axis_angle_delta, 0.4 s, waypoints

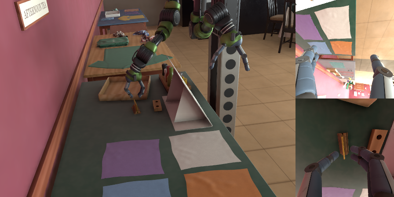R 462 196 99, 0 -1 -100, -99 -12 0, 28, tips 0 -23 145, 12 22 147, -12 22 147. L 67 557 342, 19 42 -89, -97 23 -9, 126, tips 0 75 145, 12 -74 147, -12 -74 147. Base. Camera 511 1633 743, -7 -90 -42, -99 11 -7

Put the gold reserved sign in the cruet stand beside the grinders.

right position: 0.4 1.6 -0.8; rotation: 0.96 -0.28 0.09 0.2; gripper: 2.9; thumb: 0.0 0.0 0.0; index: 0.0 0.1 -0.1; middle: 0.0 0.0 0.0
left position: 0.0 0.0 0.0
base: 0.1 0.0 0.0
